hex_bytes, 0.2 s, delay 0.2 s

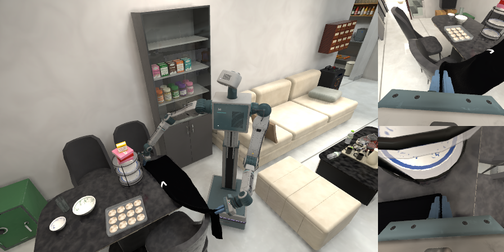R -572 1380 1437, -35 93 -14, -64 -13 76, 5. L 91 1152 729, -84 54 -2, -3 0 100, 6. Camera 2162, -4 55 83, 100 8 0

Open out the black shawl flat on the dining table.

800800800800800800FFF800800800800800800F01
